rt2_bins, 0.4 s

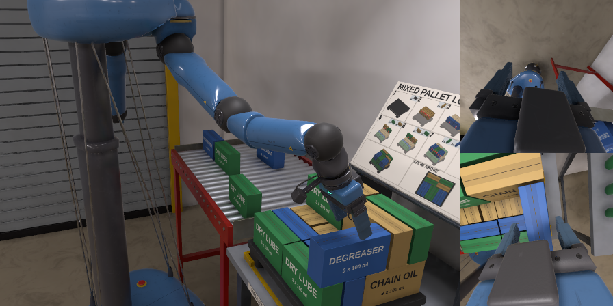R 67 -898 242, 40 -15 -90, -36 -93 0, 76. L 251 658 88, 0 0 -100, 94 -34 0, 94. Base. Camera -655 -1288 687, 63 70 -34, 74 -67 1

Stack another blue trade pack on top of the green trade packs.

0 128 128 137 128 128 128 49 128 128 128 128 128 128 0 128 128 128
